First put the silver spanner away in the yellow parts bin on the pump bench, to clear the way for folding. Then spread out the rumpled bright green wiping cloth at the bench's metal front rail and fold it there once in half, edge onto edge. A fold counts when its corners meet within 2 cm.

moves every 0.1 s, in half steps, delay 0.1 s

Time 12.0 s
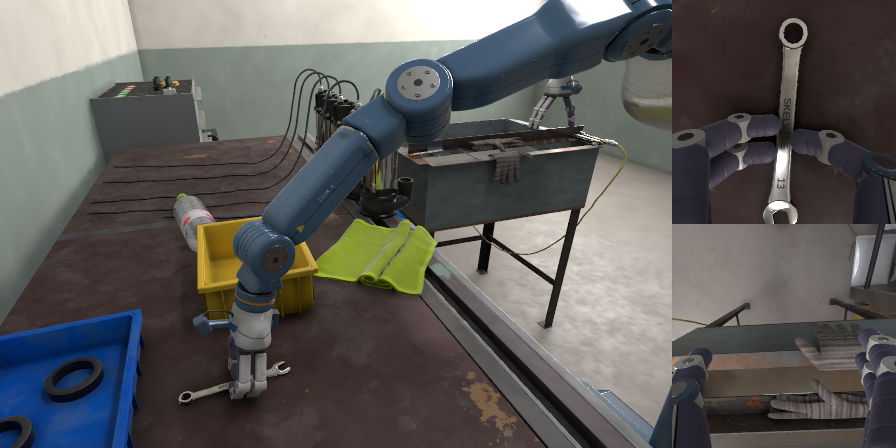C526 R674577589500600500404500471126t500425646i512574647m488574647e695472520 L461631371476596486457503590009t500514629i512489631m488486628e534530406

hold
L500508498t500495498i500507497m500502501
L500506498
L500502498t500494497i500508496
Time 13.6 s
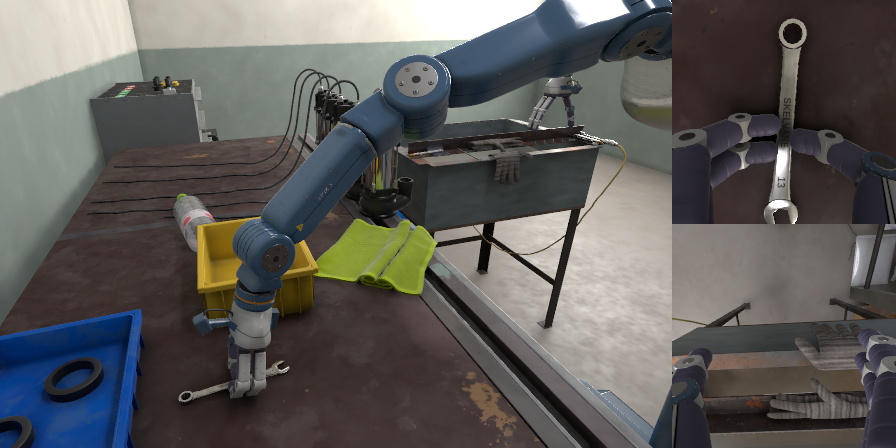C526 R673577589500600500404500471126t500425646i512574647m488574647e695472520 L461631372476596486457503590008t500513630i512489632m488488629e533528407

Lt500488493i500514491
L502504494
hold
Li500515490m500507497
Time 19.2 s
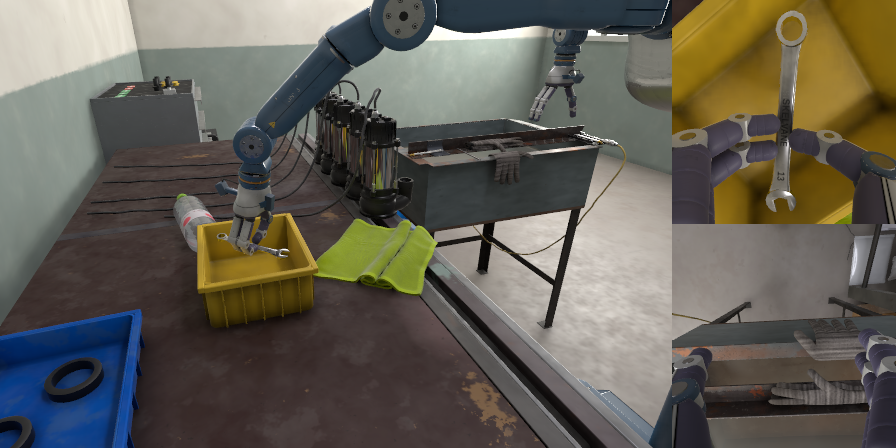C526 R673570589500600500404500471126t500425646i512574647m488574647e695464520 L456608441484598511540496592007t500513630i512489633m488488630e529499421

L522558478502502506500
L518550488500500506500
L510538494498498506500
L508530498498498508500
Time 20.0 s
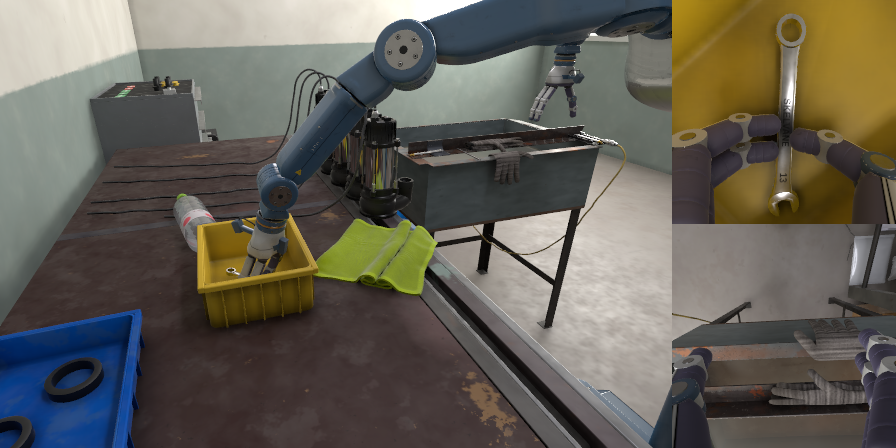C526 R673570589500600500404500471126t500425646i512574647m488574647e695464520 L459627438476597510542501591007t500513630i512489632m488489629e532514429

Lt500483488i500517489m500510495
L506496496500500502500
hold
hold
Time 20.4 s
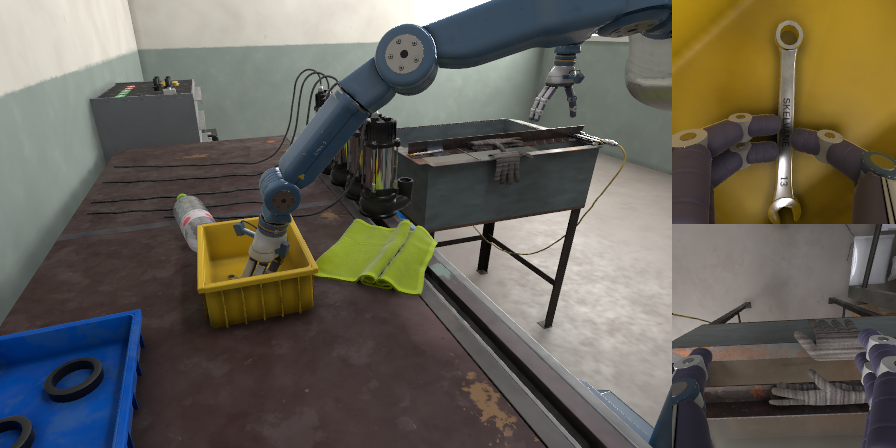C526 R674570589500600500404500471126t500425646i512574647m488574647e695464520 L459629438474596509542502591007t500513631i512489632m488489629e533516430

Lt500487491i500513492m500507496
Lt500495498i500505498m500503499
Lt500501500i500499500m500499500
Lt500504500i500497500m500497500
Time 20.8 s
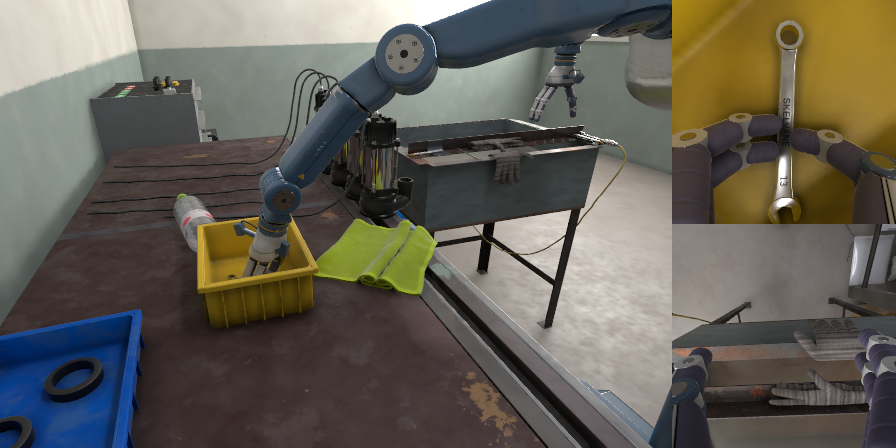C526 R674570589500600500404500471126t500425646i512574647m488574647e695464520 L459629438474596509542502591007t500513631i512489632m488489629e533516430

Lt500506500i500494500m500495500
Lt500510500i500488499m500490501
Lt500507499i500491498m500493501
Lt500504499i500494499m500495501
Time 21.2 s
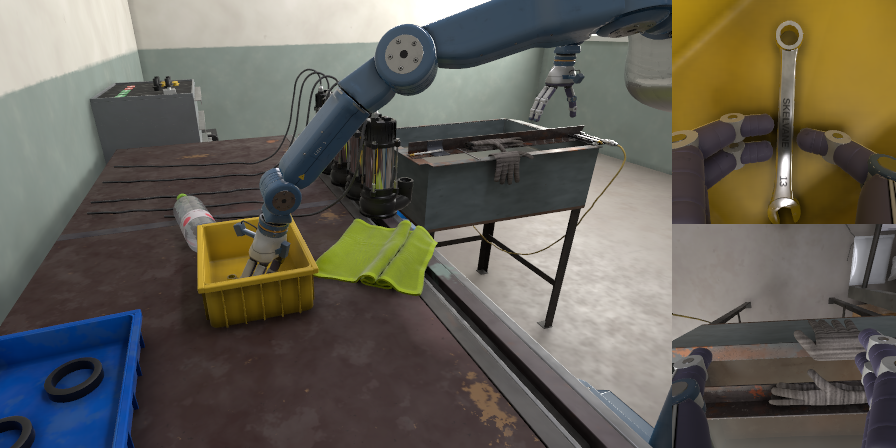C526 R673570589500600500404500471126t500425646i512574647m488574647e695464520 L459629439474596509542502591022t500521631i512482632m488482629e533516430

Lm500498501
hold
hold
hold
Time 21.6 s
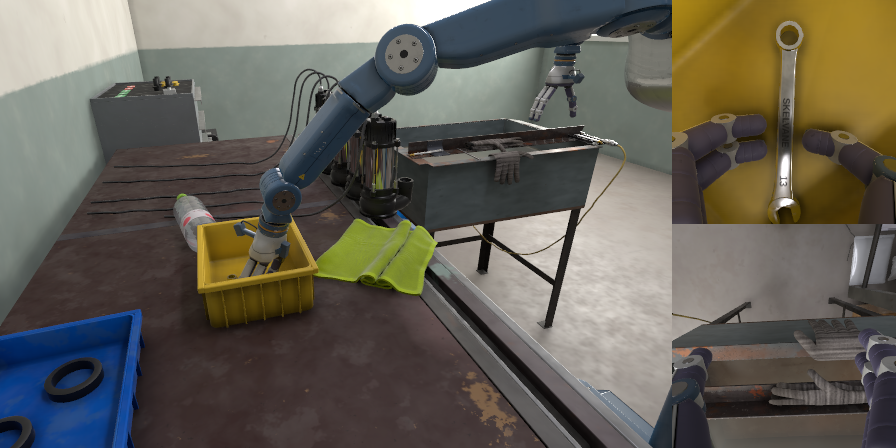C526 R673570589500600500404500471126t500425646i512574647m488574647e695464520 L459629439474596509542502591028t500523630i512478631m488479630e533516430

hold
hold
L504490494
L504474494504500496500
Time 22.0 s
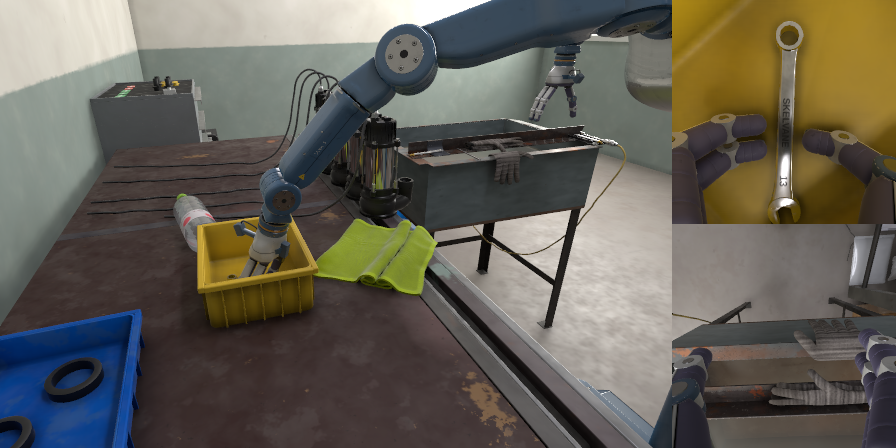C526 R673570589500600500404500471126t500425646i512574647m488574647e695464520 L459629439474596509542502591028t500523630i512478631m488479630e533516430

L502456494506500492500
L492442492
L480434492504502496500
L476424498502506498500
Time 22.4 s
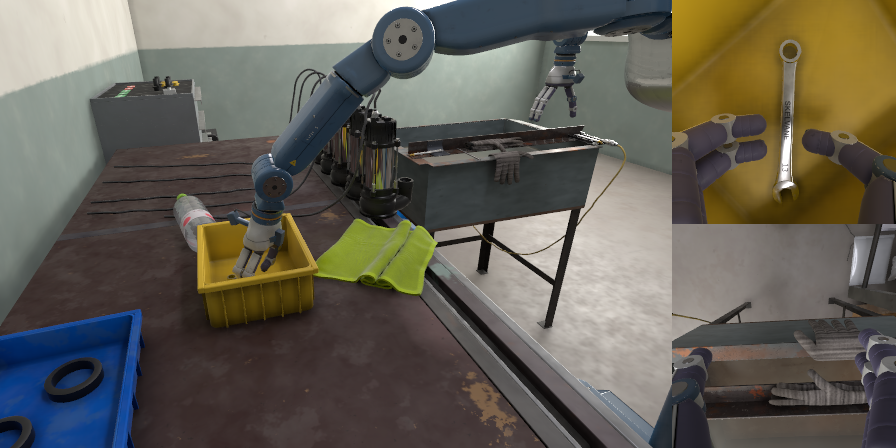C526 R673570589500600500404500471126t500425646i512574647m488574647e695464520 L457621438478597512542498591028t500523630i512478631m488479630e531510427

L476416508498510500500
L492424528494518498500
L514442544492528494500
L532454556490534492500
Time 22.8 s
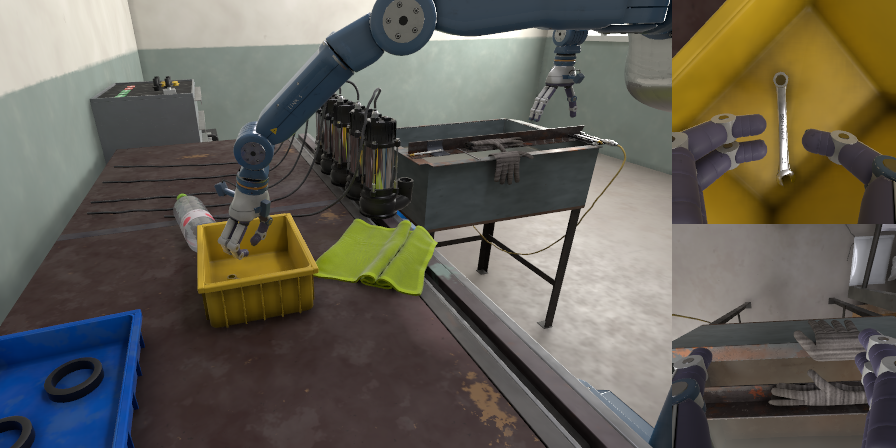C526 R673570589500600500404500471126t500425646i512574647m488574647e695464520 L453607443481597513551498586028t500523630i512478631m488479630e529501422

L541460560490534490500
L549460564490534490500
L553460560490534490500
L556462554490534490500
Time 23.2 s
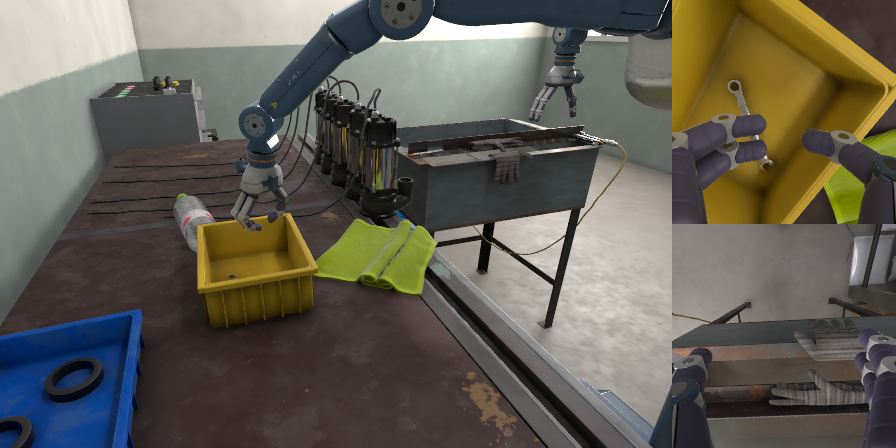C526 R673570589500600500404500471126t500425646i512574647m488574647e695464520 L461600457491599510571499571028t500523630i512478631m488479630e529494426

L560468549488532490500
L564472545488532492500
L566476543488534492500
L566476541488534494500
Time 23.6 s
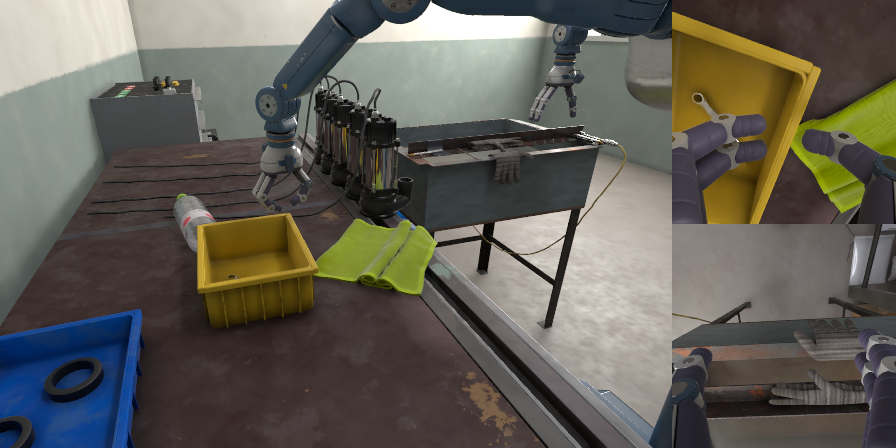C526 R673570589500600500404500471126t500425646i512574647m488574647e695464520 L473595470499600503586499551028t500523630i512478631m488479630e530487432

L568478537486534494500
L566478533488532496500
L562480527488530496500
L548482516490524496500
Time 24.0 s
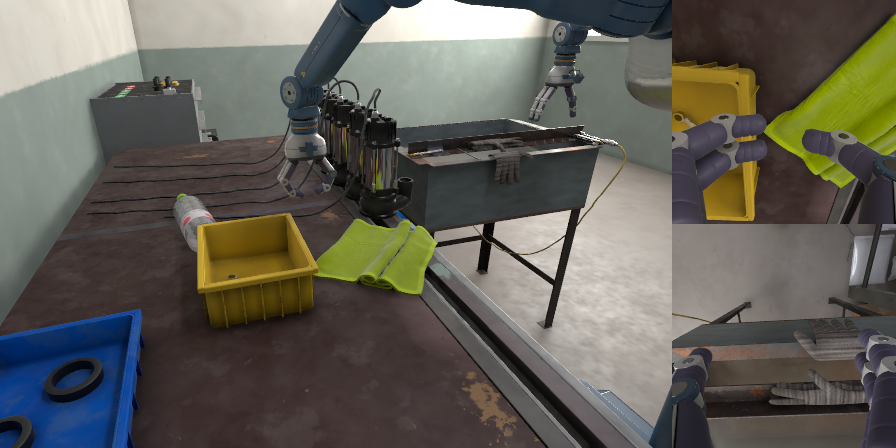C526 R673570589500600500404500471126t500425646i512574647m488574647e695464520 L484593478502600495595499531028t500523630i512478631m488479630e533481438

L534486506492516496500
L518490498496508498500
hold
L504492488
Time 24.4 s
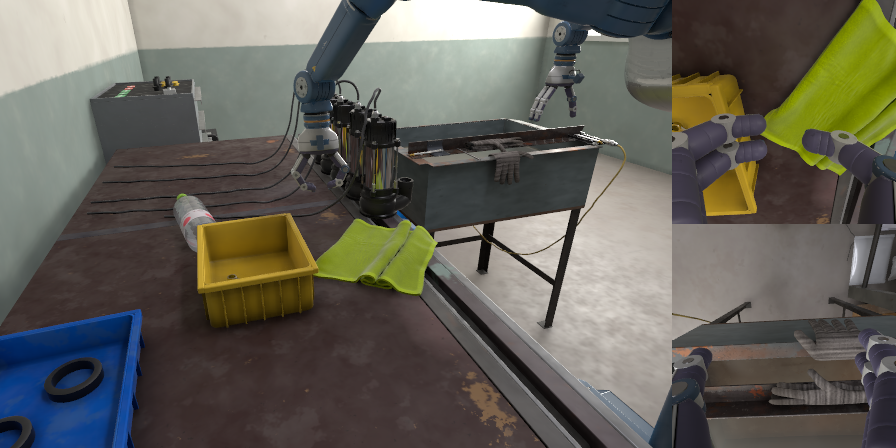C526 R673570589500600500404500471126t500425646i512574647m488574647e695464520 L491591483503599490598498518028t500523630i512478631m488479630e535478443

hold
hold
hold
hold
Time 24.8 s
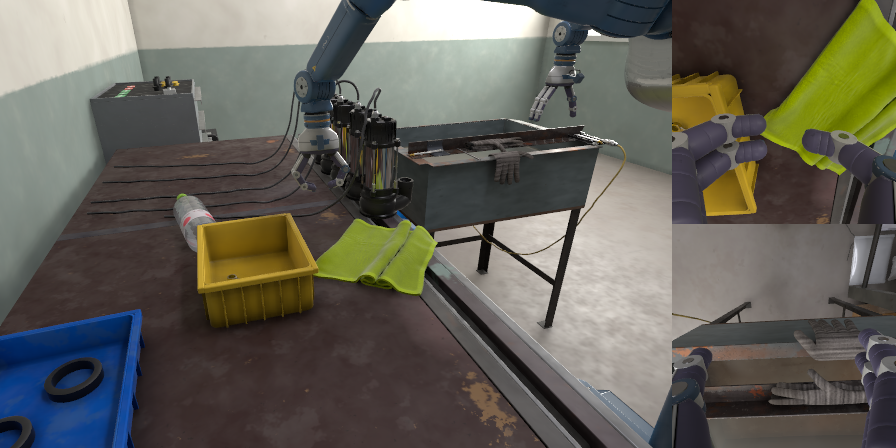C526 R673570589500600500404500471126t500425646i512574647m488574647e695464520 L491591483504599490598498518028t500523630i512478631m488479630e535478442

L500494488
hold
hold
hold
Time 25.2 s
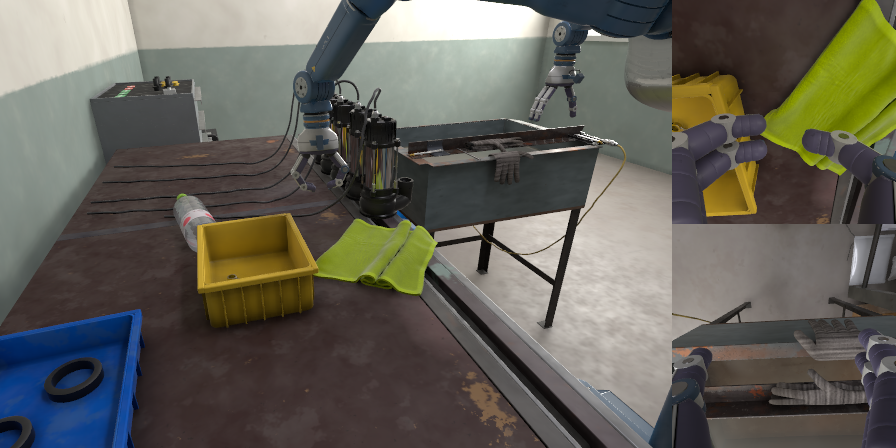C526 R673570589500600500404500471126t500425646i512574647m488574647e695464520 L491591483504599490598498518028t500523630i512478631m488479630e535478443

Lt500501502i500498502m500498502
Lt500512511i500488511m500487511
Lt500529517i500469517m500468517
Lt500542514i500460514m500459514
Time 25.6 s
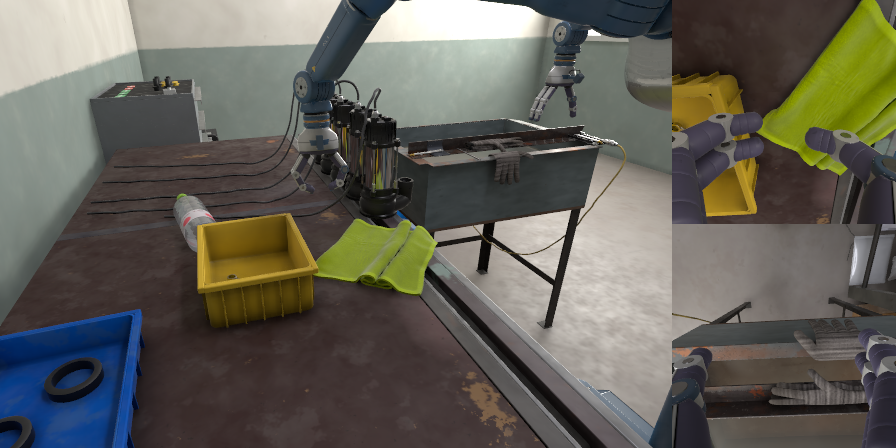C526 R673570589500600500404500471126t500425646i512574647m488574647e695464520 L491591483504599490598498518041t500530637i512471638m488472638e535478443

Lt500538505i500465505m500464506
Li500480500m500480500
Lt500512498i500488498m500488498
hold
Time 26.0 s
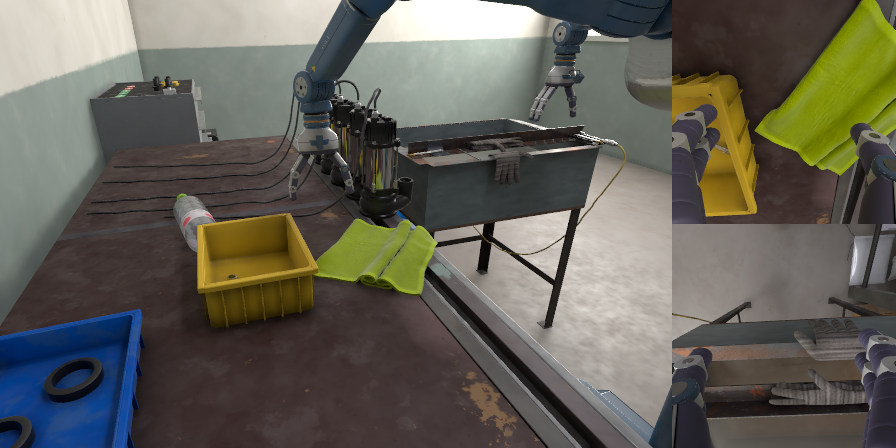C526 R673570589500600500404500471126t500425646i512574647m488574647e695464520 L491591483504599490598498518123t500572646i512431648m488432648e535478443

Li500496499
hold
L512498484500502502500t500488500i500511500m500512500
L532508478498506504500m500512500
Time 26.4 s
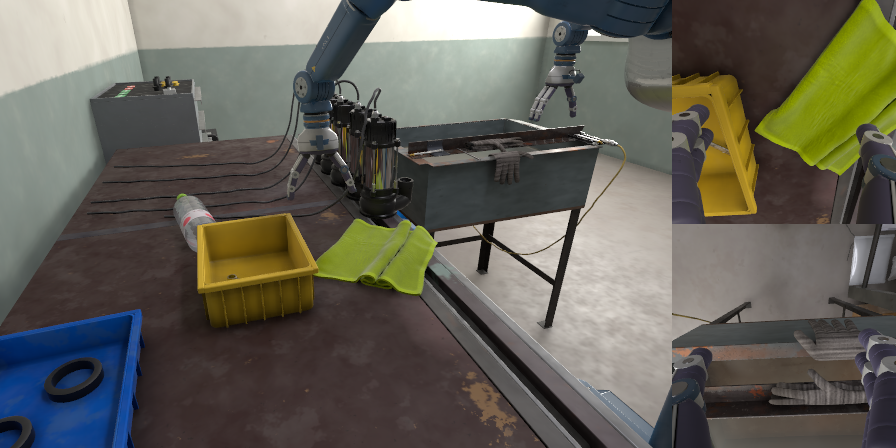C526 R673570589500600500404500471126t500425646i512574647m488574647e695464520 L491591483504599490598498518126t500575646i512426647m488427647e535478443

L560520473496514504500t500489499i500511499m500511499
L584528469498520504500t500493499i500510499m500510499
L600532467500524504500t500494500i500511500m500511500
L606532465502526504500t500494500i500512500m500512500
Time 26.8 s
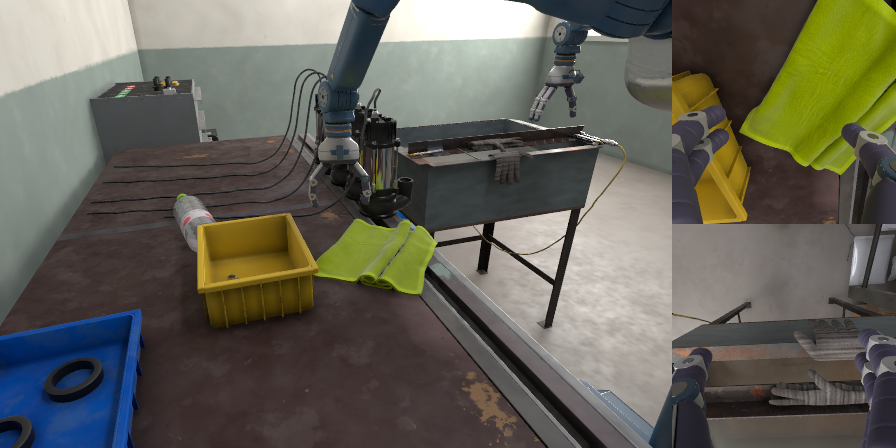C526 R673570589500600500404500471126t500425646i512574647m488574647e695464520 L505597480499599489600501506101t500561646i512442646m488443646e534476439

L604530465502528502500t500494500i500512500m500513500
L604530463502528500500t500493500i500512500m500512500
L598528461502528500500t500492500i500512500m500512500
L592526461502526502500t500491500i500512500m500512500
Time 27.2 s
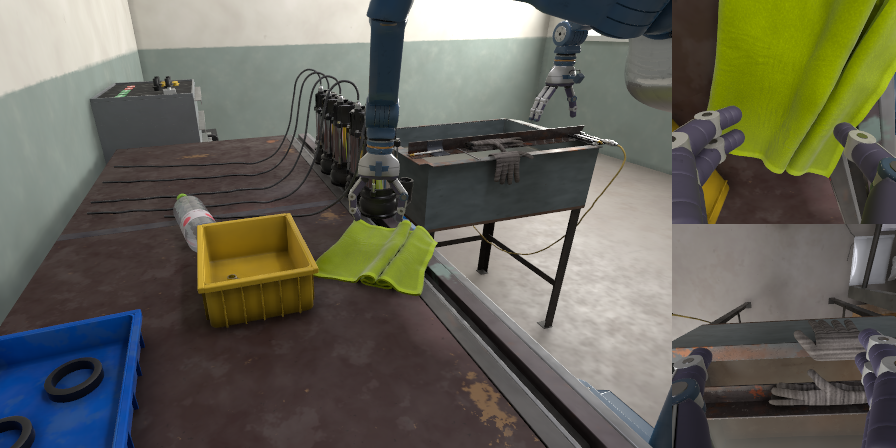C526 R673570589500600500404500471126t500425646i512574647m488574647e695464520 L524604476496600491599503488081t500554646i512455647m488456646e534475437

L586524461502526502500t500491500i500512500m500512500
L580526459502526500500t500491500i500505500m500505500
L576524459502524498500t500491500i500505500m500505500
L570522461502522498500t500489500i500503500
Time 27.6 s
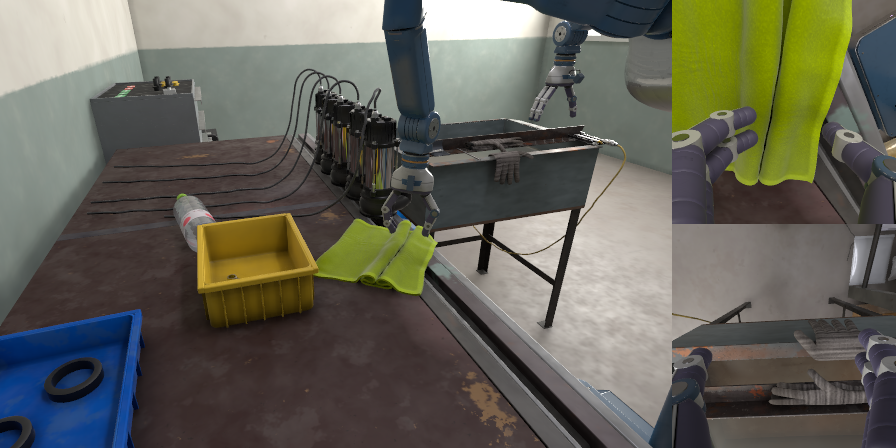C526 R674570589500600500404500471126t500425646i512574647m488574647e695464520 L541611471494600494595504470058t500544646i512468647m488469647e535477442

L560520467502518498500t500496500i500501500m500501500
L546514474500514498500t500493499i500507499m500507499
L530508480500510498500t500495500i500501500m500501500
Lt500491498i500506499m500506499
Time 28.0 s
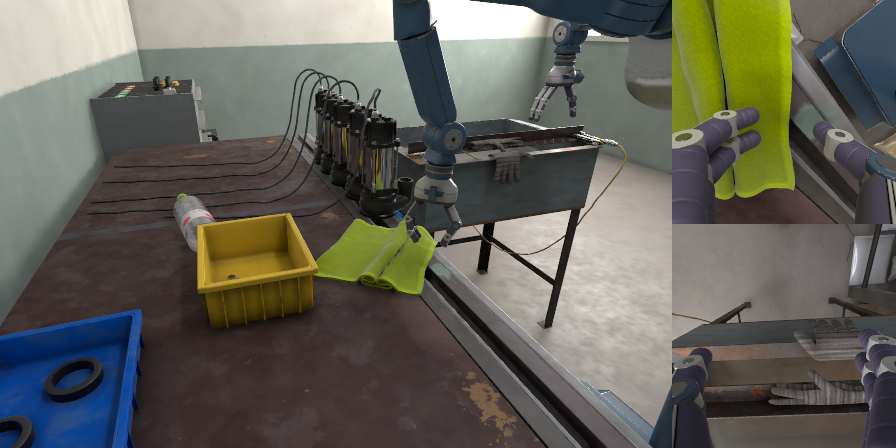C526 R673570589500600500404500471126t500425646i512574647m488574647e695464520 L555615466494600497590504457044t500534645i512472646m488473646e537479449

Lt500482495i500512497m500511497
Lt500499500i500498500m500497500
Lt500505502i500495501m500494501
hold
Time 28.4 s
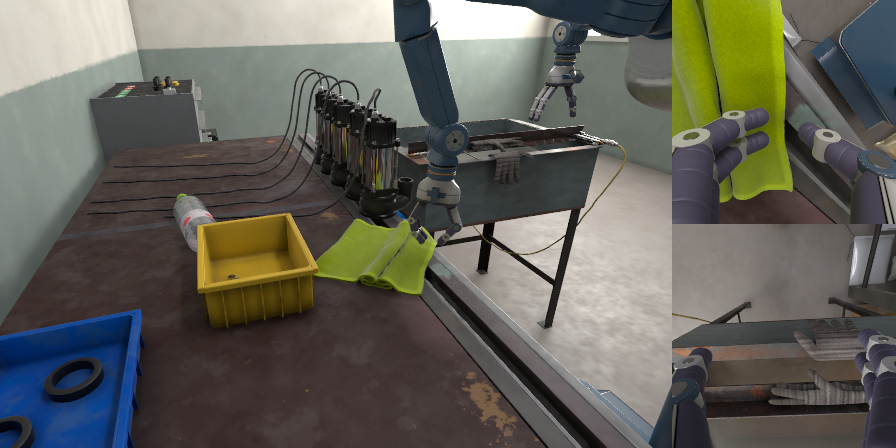C526 R673570589500600500404500471126t500425646i512574647m488574647e695464520 L555615465495600497590504456025t500521643i512479645m488479645e538480450

L500502492t500504501
L496516494
L492532494
R502500492 L492540494500500502500
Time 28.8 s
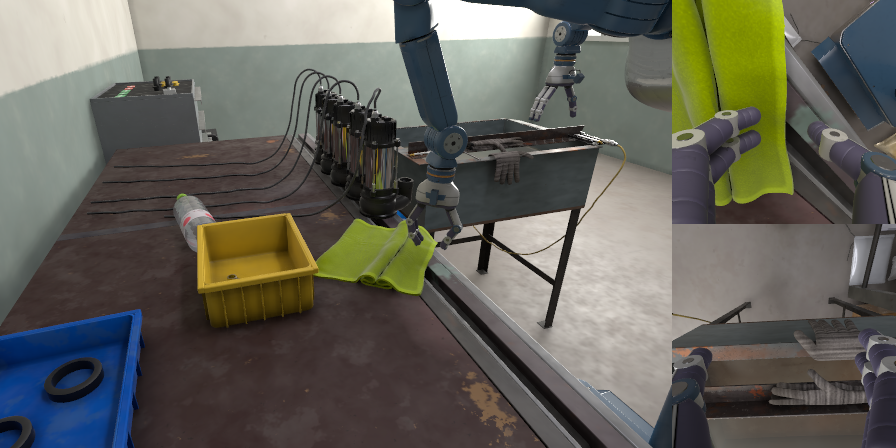C526 R674570589500600500404500471126t500425646i512574647m488574647e695464520 L555616465495600497590503456041t500530646i512472647m488471646e538480451

L494540494
L498538494
L500532492498500500500
L500520492
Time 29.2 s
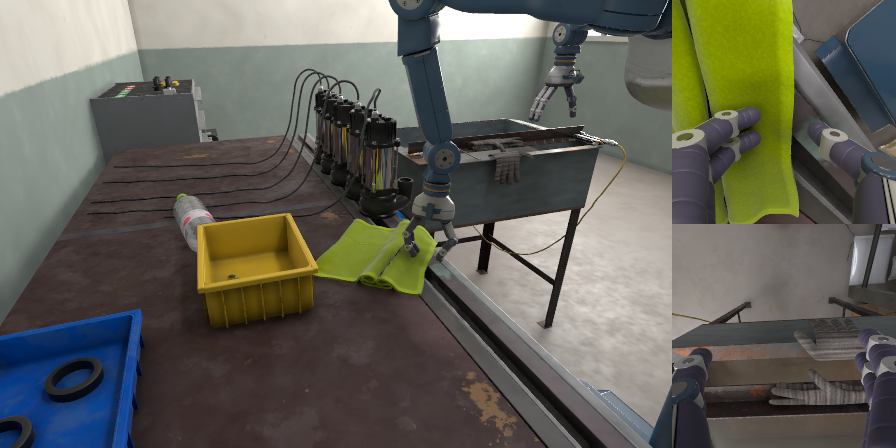C526 R673570589500600500404500471126t500425646i512574647m488574647e695464520 L553626466494600497590504456042t500530646i512471647m488471646e542487460

L500506492
hold
hold
hold
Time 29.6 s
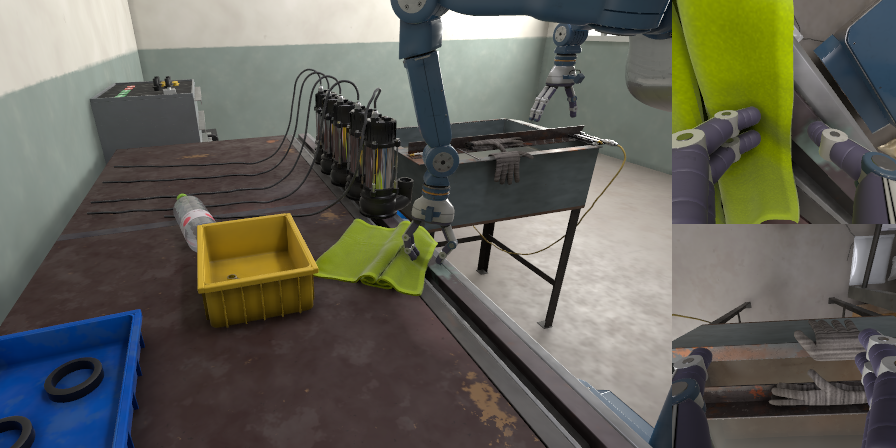C526 R674570589500600500404500471126t500425646i512574647m488574647e695464520 L553627466495600496590503456041t500530645i512471647m488471646e543488462

Lt500496500i500505500m500504500
hold
Lt500495500i500505500m500505500
Lt500495500i500505500m500504500
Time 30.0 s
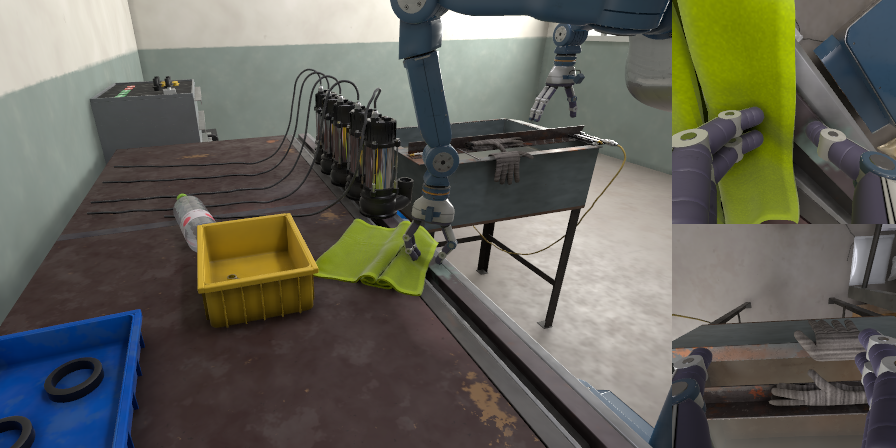C526 R674570589500600500404500471126t500425646i512574647m488574647e695464520 L553627466495600496590503456037t500528645i512474647m488474646e543488462

Li500505500m500504500
Lt500496500i500505500m500504500
Lt500496500i500506499m500504500
Lt500496500m500504500
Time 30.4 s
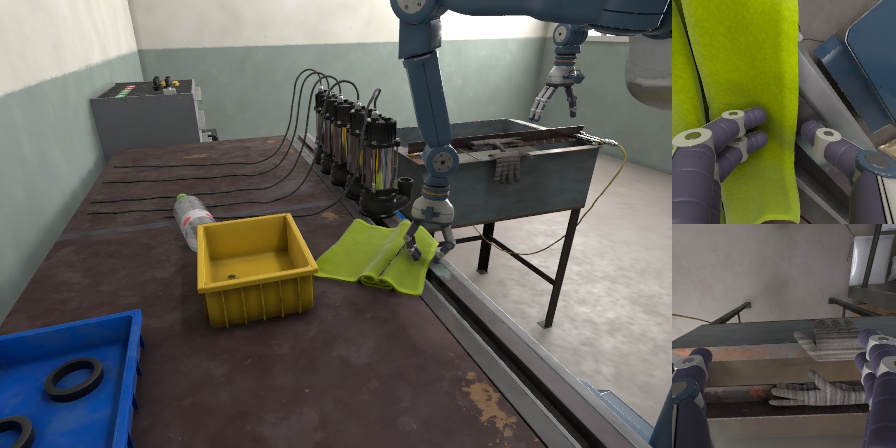C526 R674570589500600500404500471126t500425646i512574647m488574647e695464520 L553627466495600497590503456030t500524645i512477647m488478646e543488462

Lt500496500i500506499m500504500
Lt500496500m500504500
Lt500496500m500504500
Lt500496500i500501500m500504500
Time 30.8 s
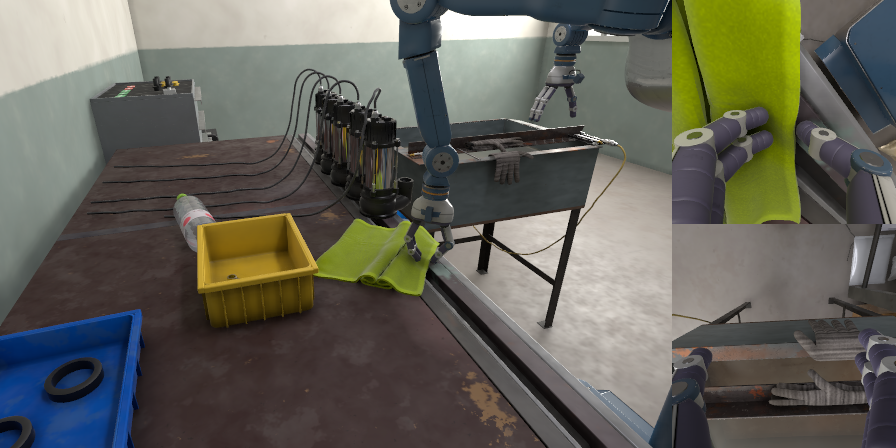C526 R674570589500600500404500471126t500425646i512574647m488574647e695464520 L553627466494600497590504456022t500520645i512478647m488483646e543488461

Lt500501500m500504500
Lt500501500m500499500
Lt500490496i500510497m500507497
Lt500479491i500518494m500514494
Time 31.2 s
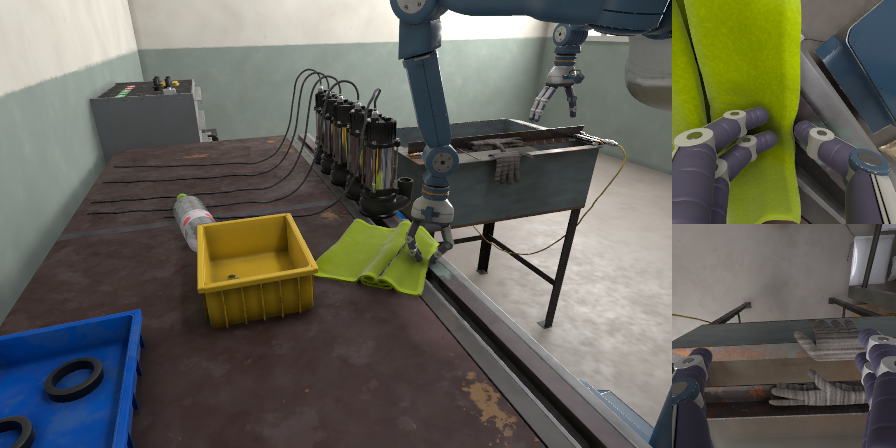C526 R674570589500600500404500471126t500425646i512574647m488574647e695464520 L553627466494600497590504456019t500518645i512478647m488486646e543488461

Lt500474486i500524491m500520491
Lt500481490
Lt500485492i500514495m500514494
hold
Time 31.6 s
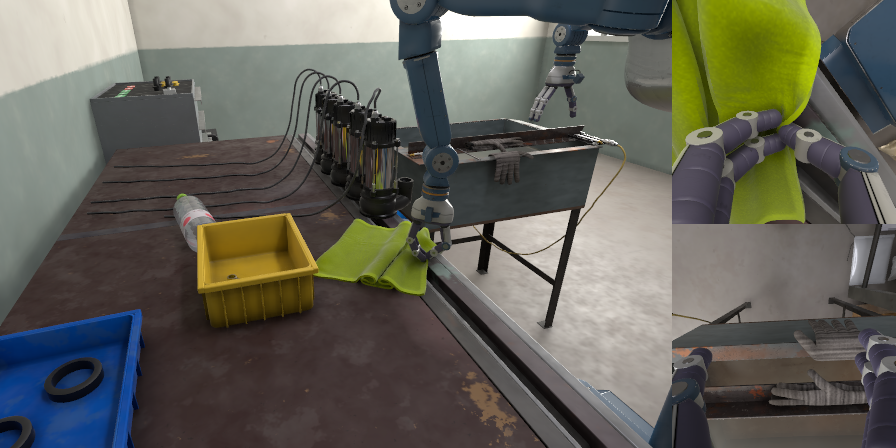C526 R673570589500600500404500471126t500425646i512574647m488574647e695464520 L553627466494600497590504456000t500504640i512490643m488495643e543488462

Lt500485492i500514494
Lt500484491i500515493m500514493
hold
hold
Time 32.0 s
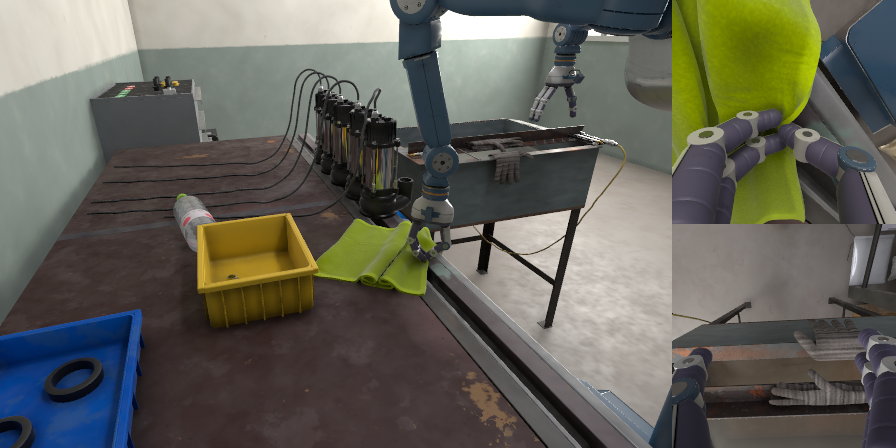C526 R673570589500600500404500471126t500425646i512574647m488574647e695464520 L553627466494600497590503456000t500504641i512490644m488496643e543488462

Lt500483490m500514493
L502500490i500516493
L504488482498502502500
L508476474496504502500
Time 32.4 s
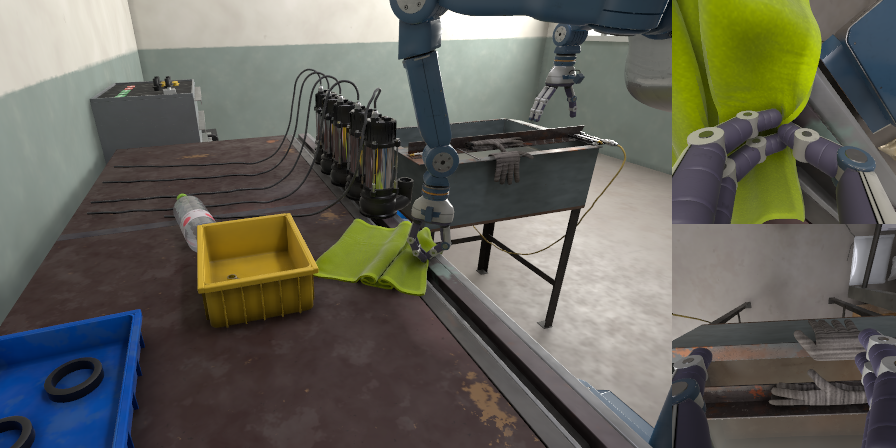C526 R673570589500600500404500471126t500425646i512574647m488574647e695464520 L553626465494600496590503456000t500503641i512490644m488496643e543488461

L508474466494506502500m500514493
L510478454490510500500
L513488434486516498500
L513494418480520496500m500515493
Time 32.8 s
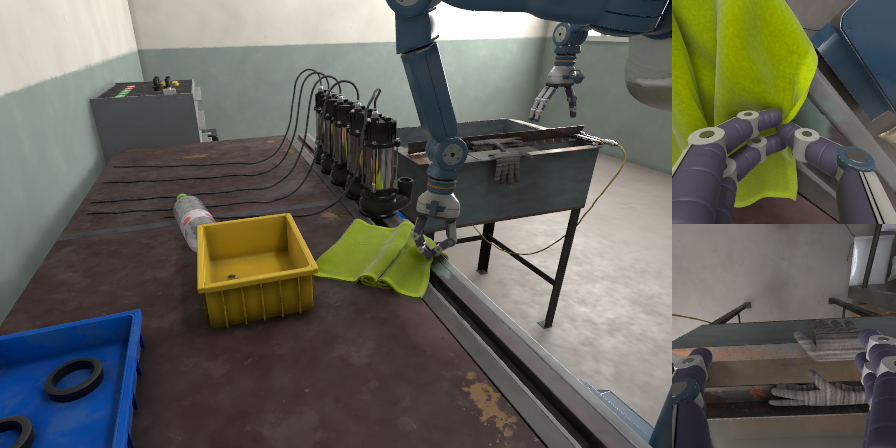C526 R674570589500600500404500471126t500425646i512574647m488574647e695464520 L555622460494600493588502452000t500504641i512490644m488497644e539485455

L513496408476524496500
L513496400474528494500i500516493
L511498398472528492500t500482490
L507498398472528492500m500514492
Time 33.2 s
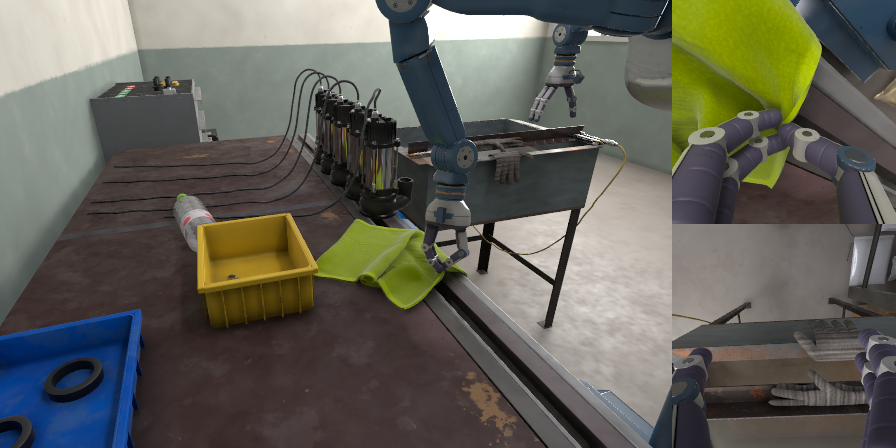C526 R673570589500600500404500471126t500425646i512574647m488574647e695464520 L557621441495597478576489436000t500504641i512490644m488498644e534487445

L501498400472526492500t500482489i500517492
L495498400472526492500t500481489m500515492
L489498400474526492500
L487500402476526492500
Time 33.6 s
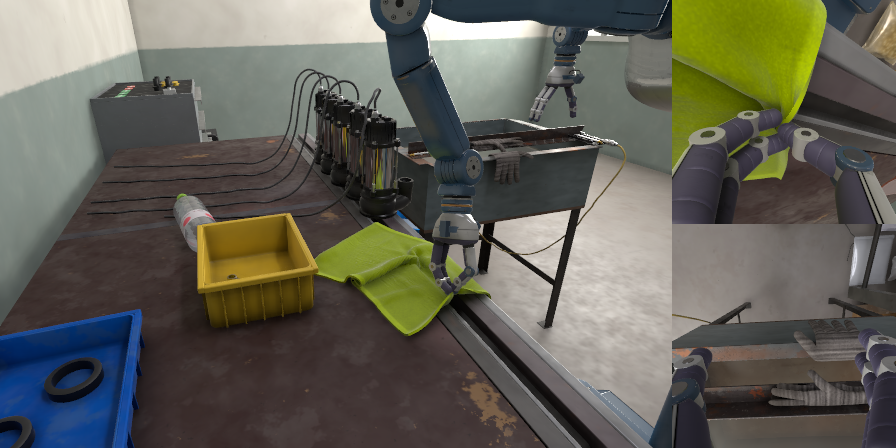C526 R674570589500600500404500471126t500425646i512574647m488574647e695464520 L557621421495592460562472427000t500503642i512490645m488498644e531492435

L487500402476524492500i500518492
L489500408478522492500
L491502410480520492500t500481488
L491504414484518492500
